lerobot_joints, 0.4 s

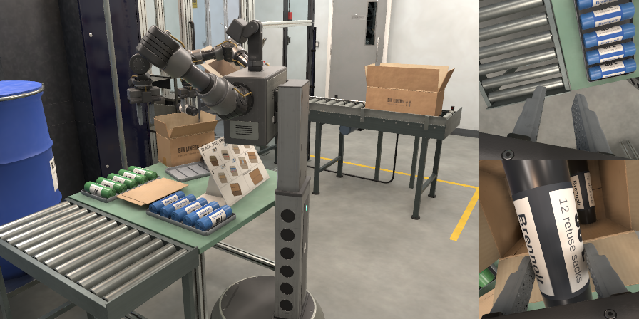R joints 120 44 -128 83 -74 18 -16, 581 -450 328, 7 -5 -100, -62 -78 0, 53. L joints 156 53 -127 131 -81 39 -66, 361 366 462, 0 0 -100, -70 -71 0, 30. Torso joints 814. Base. Camera -455 1700 826, 31 -90 -32, -95 -32 -2
{"right_j1.pos": 119.6, "right_j2.pos": 43.6, "right_j3.pos": -128.0, "right_j4.pos": 83.0, "right_j5.pos": -74.2, "right_j6.pos": 17.7, "right_j7.pos": -15.7, "right_grip.pos": 48, "left_j1.pos": 155.8, "left_j2.pos": 52.8, "left_j3.pos": -127.2, "left_j4.pos": 131.5, "left_j5.pos": -81.3, "left_j6.pos": 39.2, "left_j7.pos": -65.6, "left_grip.pos": 27, "t1.pos": 814.2, "forward.pos": 0.0, "left.pos": 0.0, "turn_left.pos": 0.0}

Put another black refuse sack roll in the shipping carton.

{"right_j1.pos": 118.8, "right_j2.pos": 41.4, "right_j3.pos": -130.2, "right_j4.pos": 75.5, "right_j5.pos": -73.1, "right_j6.pos": 19.9, "right_j7.pos": -20.7, "right_grip.pos": 40, "left_j1.pos": 155.8, "left_j2.pos": 52.8, "left_j3.pos": -127.2, "left_j4.pos": 131.6, "left_j5.pos": -81.2, "left_j6.pos": 39.2, "left_j7.pos": -65.4, "left_grip.pos": 27, "t1.pos": 814.8, "forward.pos": 0.0, "left.pos": 0.0, "turn_left.pos": 0.0}
